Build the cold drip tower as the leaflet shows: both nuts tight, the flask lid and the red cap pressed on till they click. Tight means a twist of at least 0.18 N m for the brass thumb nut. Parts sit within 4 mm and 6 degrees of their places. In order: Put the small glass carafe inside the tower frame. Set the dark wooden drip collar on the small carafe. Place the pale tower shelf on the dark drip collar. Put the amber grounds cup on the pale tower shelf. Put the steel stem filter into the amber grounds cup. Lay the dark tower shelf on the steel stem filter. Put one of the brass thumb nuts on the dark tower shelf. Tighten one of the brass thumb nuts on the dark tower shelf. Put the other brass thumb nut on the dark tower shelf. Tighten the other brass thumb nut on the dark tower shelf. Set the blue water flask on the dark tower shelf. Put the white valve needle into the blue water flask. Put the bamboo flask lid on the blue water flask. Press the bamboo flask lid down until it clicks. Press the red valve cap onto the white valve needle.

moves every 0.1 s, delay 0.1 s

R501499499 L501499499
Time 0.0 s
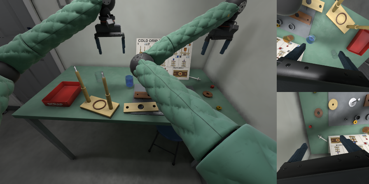C540 R610561407500600500401500488110e506557361 L467554392500600500401500488110e367551337

R501498499 L501497499
R501494499e502498501 L501493499e503498502
R501488499e501492501 L501487499e503492502
R501482498e502487501 L501482499e502487502
R501478498e502483501 L501477498e502483502
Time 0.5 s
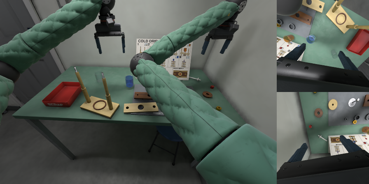C540 R610560407500600499401500488110e506557361 L467553392500600500401500488110e368551336

R501474499e502479501 L501473498e502479502
R501470499e503477501 L501470499e503477502
R501471499e503477501 L501470500e503477502
R501474499e502479501 L501473499e503479502
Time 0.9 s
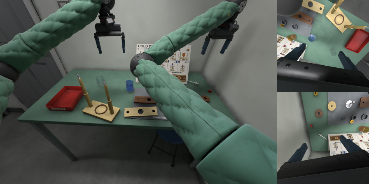C540 R610560407500600500401500488110e507556361 L467553392500600500401500488110e368550337

R501477499e502481501 L501477499e502482502
R501477499e502481501 L501477499e502482502
R501476499e502480501 L501476499e502481502
R501474499e502479501 L501473498e502479502
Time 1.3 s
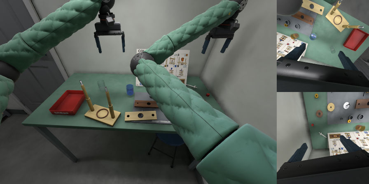C540 R610559407500600499401500488110e507555361 L467552392500600500401500488110e368549336

R501473498e502478501 L501473498e502478502
R501475498e502480501 L501474498e502479502
R501477499e501480501 L501476499e502480502
R501476499e502480501 L501475500e503480502
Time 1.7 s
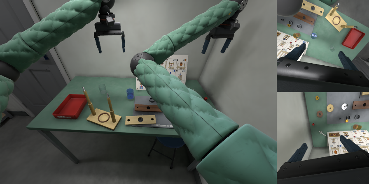C540 R610559407500600500401500488110e507557361 L467552392500600500401500488110e368551336

R501477499e502481501 L501477500e503482502
R501480499e502484501 L501479498e502485502
R501479499e502483501 L501478498e502483502
R501475499e502480501 L501475499e502480502
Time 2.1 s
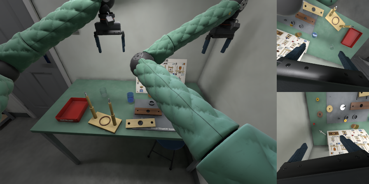C540 R610559407500600499401500488110e507556361 L467552392500600500401500488110e368550336

R501474498e502479501 L501475499e503479502
R501477498e502481501 L501477498e503482502
R501481498e502485501 L501480498e503485502
R501484499e502487501 L501483499e502487502
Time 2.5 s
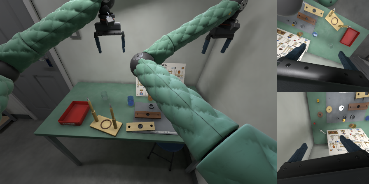C540 R610559407500600500401500488110e507556361 L467552392500600500401500488110e368550336

R501489499e501490501 L501488499e502490502
hold
hold
hold
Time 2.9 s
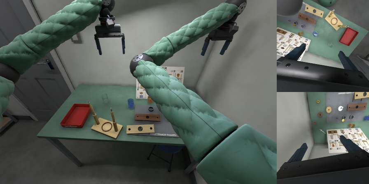C540 R610562407500600499401500488110e506558360 L467554392500600500401500488110e367552336

hold
hold
hold
B500505500
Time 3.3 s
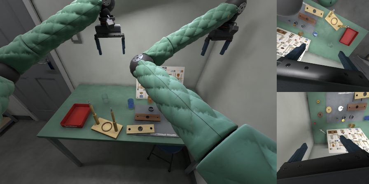C540 R610562407500600499401500488110e506558360 L467555391500600500401500488110e367552336

L501498499 B500513500
R499497499 B500522500
B500531500
B500540500
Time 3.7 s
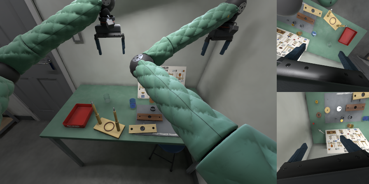C540 R610562407500600499401500488110e506558360 L467555392500600500401500488110e367552336

B500547499
R499498498 B500553500
B500557500
B500560500
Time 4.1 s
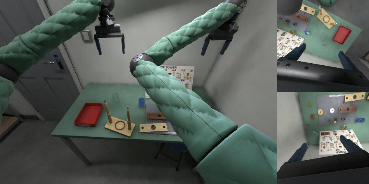C540 R610562407500600499401500488110e509558361 L467555392500600500401500488110e370552336

B500560500
B500559500
B500558501
B500555501
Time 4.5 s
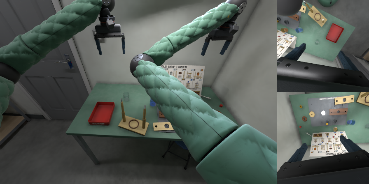C540 R611561407500600499401500488110e510558361 L467555392500600500401500488110e371552336

B500549500
B500541500
B500533500
B500525500
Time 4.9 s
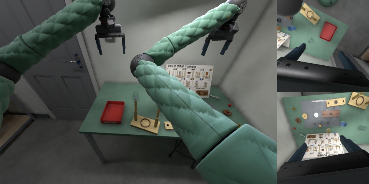C540 R611561407501600500401501488110e510558361 L468555392500600500401500488110e371552336

B500515500
hold
hold
hold
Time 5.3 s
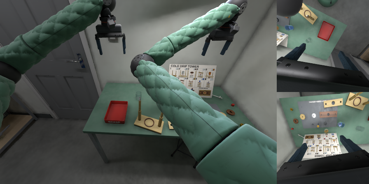C540 R611561407501600499401500488110e508558361 L468555392500600500401500488110e369552336

hold
hold
hold
hold
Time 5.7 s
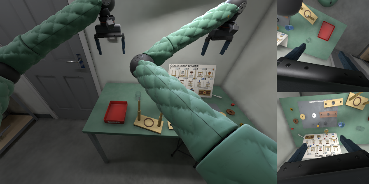C540 R610562407500600500401500488110e506558360 L467555392500600500401500488110e367552336

hold
hold
hold
hold
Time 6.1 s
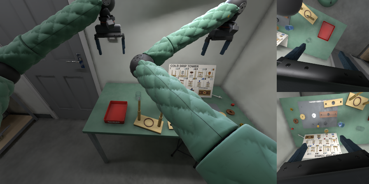C540 R610562407500600499401500488110e506558360 L467555392500600500401500488110e367552336

R503500499501500500500
R506501500e507507503
R510502501502501499500e510512504
R513503502503501499500e513515505 L501499499
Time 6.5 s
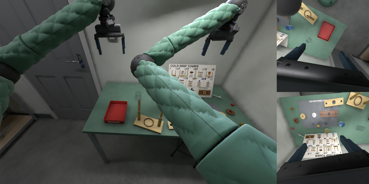C540 R612562407501600500401501488110e507558361 L467554392500600500401500488110e367552336

R515503503503501499500e513513505
R518505503503501498500e514516505
R521505504504501498500e518519506
R523505504505501497500e520521506
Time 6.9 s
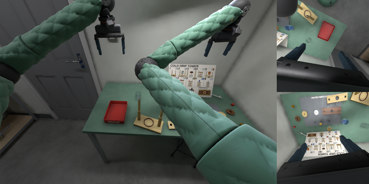C540 R618564409503600505401504490110e512563363 L467555392500600500401500488110e367552336

R525506504506501497500e522522506
R527505505506501497500e526526506
R529506505506501496500e527528505
R531506505506500495500e528529504
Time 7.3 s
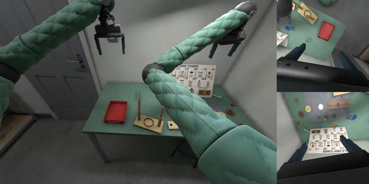C540 R627566411507599511401508491110e521571365 L467555392500600500401500488110e367552336

R533505505507500495500e530531503
R534504505508500495500e534534502
R534504504508499494500e534535500
R535504504507499493500e537534499
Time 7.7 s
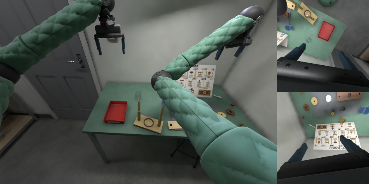C540 R641569414515596522402517493110e533583367 L467555392500600500401500488110e367552336

R534502504507498493500e538534497
R535501504507498492500e541537494
R534501504507497492500e543540491
R532500505507496491500e543538489
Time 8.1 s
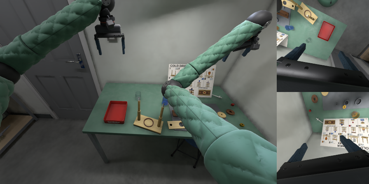C540 R654570416523593530404526492110e549597366 L467555392500600500401500488110e367552336

R530499504507495491500e544539486
R528498504507494491500e546537484
R525499505506493491500e547536481
R522499505505492490500e548535478
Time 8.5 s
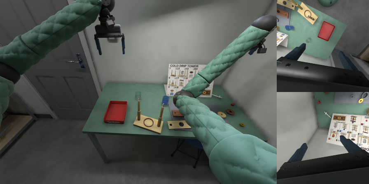C540 R668571419533585541409541488110e568611361 L467555392500600500401500488110e367552336

R518499505504491491500e547533475
R514501506503490491500e548531473
R511502506502489491500e549529470
R507505507501488491500e549527467
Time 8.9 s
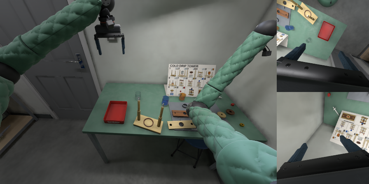C540 R675572422538579549418553479110e589625351 L467555392500600500401500488110e366552336

R504507506500487492500e550523465
R500511506499486494500e548520465
R498514505498486494500e548517464
R496518505497486495500e548513462
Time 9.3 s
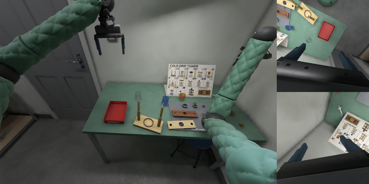C540 R676576426537575554429561464110e609634337 L467555392500600500401500488110e366552336

R494521503496487496500e546509462
R495524500495487498500e544505462
R497529498494488499500e544502461
R500529496493491501500e541497464
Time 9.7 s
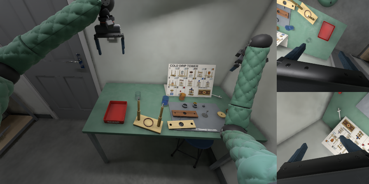C540 R674586427531577555441561448110e630639321 L466555392500600500401500488110e366552336

R502532493492493502500e540494465
R504532490492494503500e538491466
R505533488492495504500e537488466
R506532486492496504500e535485467
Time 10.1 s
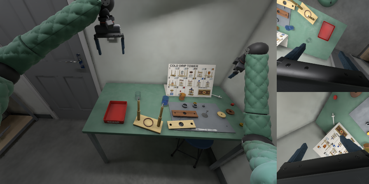C540 R675599425525583550445554437110e647637305 L466555392500600500401500488110e366552336

R506531484491497504500e532483471
R506530482491497505500e530481473
R506529482491498505500e528480475
R506527481491499505500e525478477
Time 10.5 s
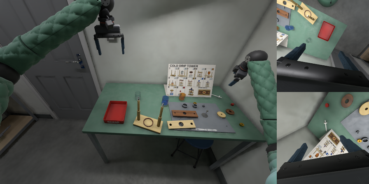C540 R678614419517591538445541427110e661630291 L466555392500600500401500488110e365553336

R506525479491500504500e523478480
R506522479491500504500e521477482
R507521479491500505500e519477484
R507519479492501505500e517477487
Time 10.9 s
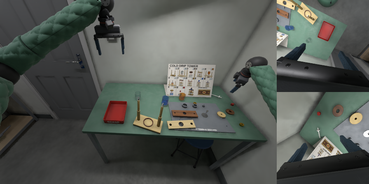C540 R680624412513595528443530423110e672621280 L466555392500600500401500488110e365553336

R506517479492501504500e514479489
R505516479492501503500e513479491
R505513481493502503500e511480493
R505511482494502503500e509482495
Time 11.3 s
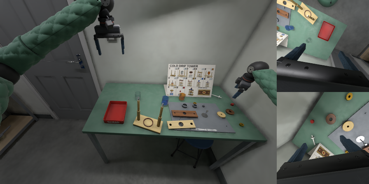C540 R683633403507599515441516421110e679612272 L466555392500600500401500488110e365553336

R505509482494502503500e507484497
R504508483494502503500e506486498
R503507485495502502500e505487500
R503506487496502502500e504489501
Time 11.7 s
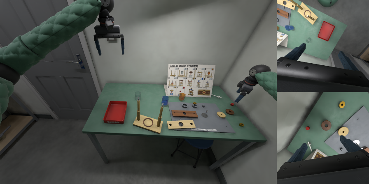C540 R685638397503600506438507422110e684603268 L466555392500600500401500488110e365553336

R503504488496502502500e502492502
R502503489e501496503
R502501492498501501500e500497504
R501500494498501501500e499499506
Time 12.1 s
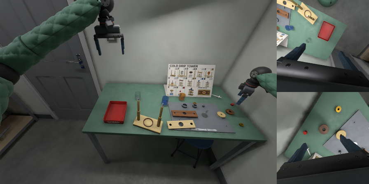C540 R686641393501600502436502423110e686598265 L466555392500600500401500488110e365553336

R500500495e498501507
hold
R500498497
hold
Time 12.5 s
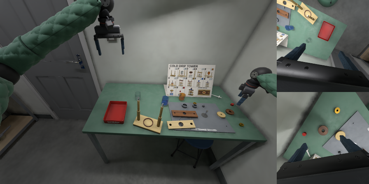C540 R687642392500600500435500424110e687596265 L466555392500600500401500488110e365553336

hold
hold
L501502500500502500500e505498503
L503507503500503500500e505496503
L506514506500505500500e505494503
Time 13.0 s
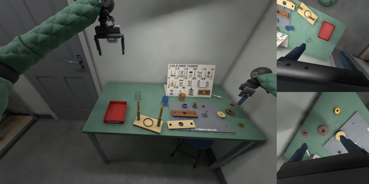C540 R687641392500600500435500424110e687596265 L466555393500600500401500490110e365552336

L508519509500508500496e504489502
L511526512500511500500e505485502
L513531515501512500493e507483503
L515536517501514499500e512483506
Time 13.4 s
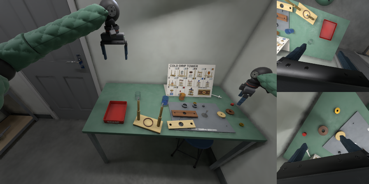C540 R687641392500600500435500424110e687596265 L471565398500600499400500502103e365547336

L516538518500515499500e515495509
L516540519500515500500e521511514
L517541520501516500495e525521517
L517540519501516499500e524525516
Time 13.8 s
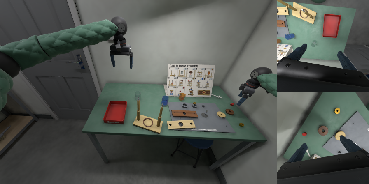C540 R687641392500600500435500424110e687596265 L477582406499600499403500523098e369544339

L516539519501515499500e526523516
L517540519500515500500e527522515
R499498497 L517539519501515500495
L518539519501516500500
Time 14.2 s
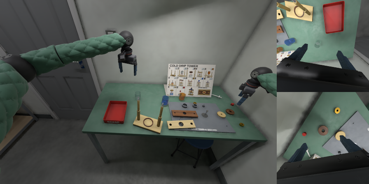C540 R687641392500600500435500424110e687596264 L485598414500600499410500544093e377552343

L517537519501515500497
L516540519500516499500
L515540518500516499500e529521511
L513539516501515500500
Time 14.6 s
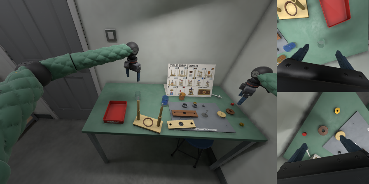C540 R687640392500600500435500424110e687596264 L491613421500600499421500561090e386561348

L513536514501515500496
L511533511501514500500
L508528510501511500500
L506526508501506500500
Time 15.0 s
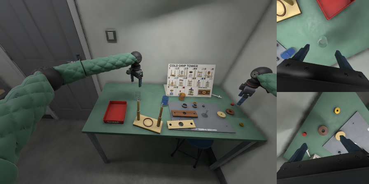C540 R687641392500600500435500424110e687596264 L496629428500600499436500577086e395569350

L505527506e519515504
L503527505e519516504
L503527503e516516502
L502528501e516518502
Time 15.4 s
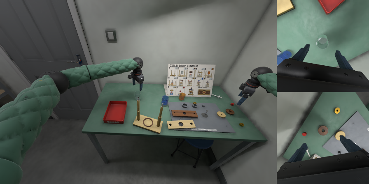C540 R686641392500600500435500424110e687596264 L499641431500600500440500580086e399574351

L500527500e515518502
L499527500e512517500
L498526499
L499523499
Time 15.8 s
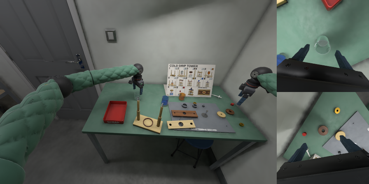C540 R686641392500600500435500424110e687596264 L499655432500600500440500580086e402580351

L500518498
L500512498
L499508499
L499503499
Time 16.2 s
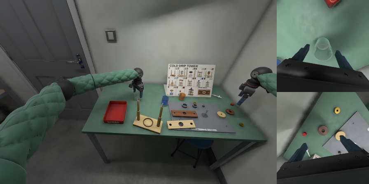C540 R686641392500600500435500424110e687596264 L499662431500600500440500580086e403585351

hold
hold
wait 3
L498497498
hold
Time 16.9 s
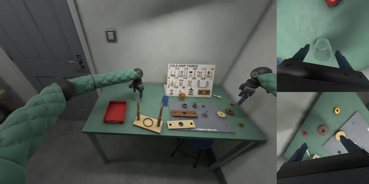C540 R686641392500600500435500424110e687596264 L499663431500600500440500580086e403585350

hold
hold
L499498499500500499496
hold
L499498499500500500500
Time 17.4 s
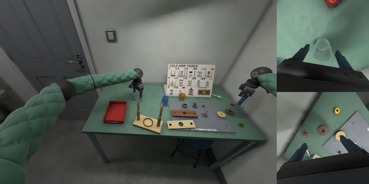C540 R686641392500600500435500424110e687596264 L499663431500600500440500580086e402585350

L499499499500500500496
hold
L499498499500500500496
hold
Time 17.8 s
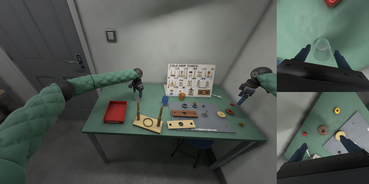C540 R686641392500600500435500424110e687596264 L499663431501600500440500580079e402586350

L500498499500500500496
hold
L499499498500500500496
hold
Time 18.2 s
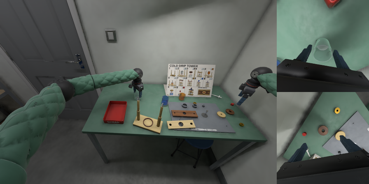C540 R686641392500600500435500424110e687596264 L499663431500600500440500580071e402586350

L499498499500500500496
hold
L500498499500500500496
hold
